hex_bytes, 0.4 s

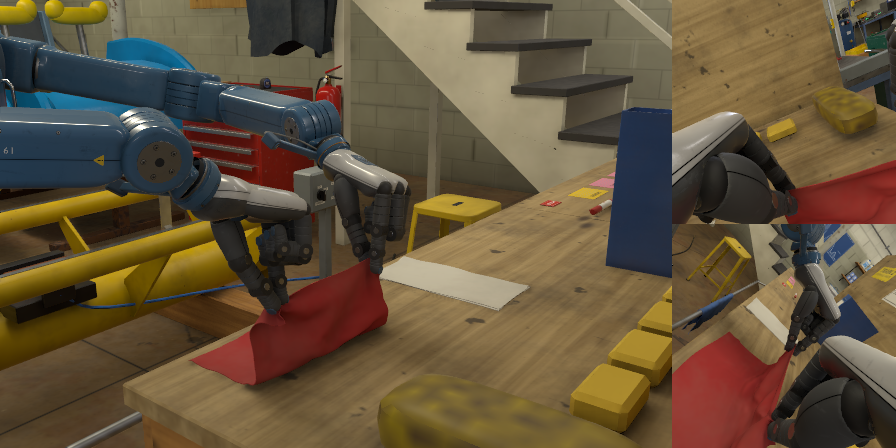R -82 354 885, 26 97 1, 64 -18 74, 0, tips 21 54 178, 24 72 178, 9 64 89, -14 61 79, -31 60 72. L 55 362 1040, 5 93 -36, -79 26 55, 0, tips 18 -58 178, 24 -75 179, 9 -64 89, -15 -61 79, -31 -60 72. Camera 1345, 0 28 96, 100 1 0

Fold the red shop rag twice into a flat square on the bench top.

A0A83A83380B72B7C7FFF80D86F7CF80E7997C980080080080080080080080080077D9BD80386C81B83FFFF800800800800800800800800800800800800800800800
